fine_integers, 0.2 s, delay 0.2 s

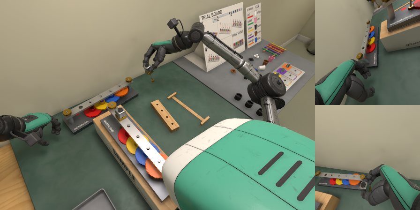R 658 -177 186, -5 62 -78, 99 -6 -11, 19, tips 16 28 124, 23 62 126, 7 62 125, -10 43 56, -22 42 51. L 657 246 58, 0 0 -100, -59 81 0, 32, tips 15 -23 124, 23 -70 125, 6 -70 126, -10 -41 66, -22 -40 59. Base. Camera 201 189 621, 48 -46 -75, -62 -78 8
65842,-17690,18625,-18941,-17122,-5465,1863,1553,2821,12414,2332,6162,12591,691,6206,12472,-972,4304,5583,-2176,4150,5109,65671,24592,5820,-9705,29868,32,3150,1524,-2343,12406,2349,-6950,12503,633,-7036,12583,-965,-4060,6618,-2152,-3954,5902,0,0,0

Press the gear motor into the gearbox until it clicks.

67417,-12213,19674,-16506,-17026,-7449,383,2038,6360,10859,2047,4039,11725,555,4825,11769,-984,4262,5591,-2117,4089,5169,65653,24591,5840,-9704,29868,27,3199,1538,-2331,12407,2409,-7020,12530,630,-7030,12586,-967,-4084,6564,-2119,-3948,5887,0,0,0
